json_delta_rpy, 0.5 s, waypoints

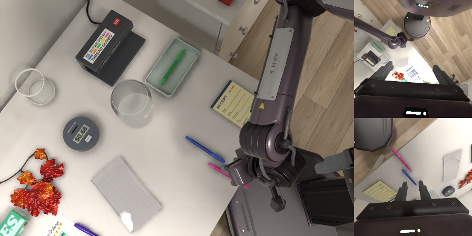R 309 -178 898, 30 -17 -94, 93 28 25, 30. L 301 -61 1415, 0 0 -100, 0 100 0, 110. Camera 459 -120 1774, -5 -23 -97, -98 21 0

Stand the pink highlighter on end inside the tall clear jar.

{"right": {"position": {"x": -58.7, "y": 65.6, "z": -60.2}, "rotation": {"roll": -10.5, "pitch": 11.7, "yaw": 27.7}}, "left": {"position": {"x": 0.5, "y": 0.7, "z": -0.1}, "rotation": {"roll": -0.1, "pitch": 0.0, "yaw": 0.0}}}
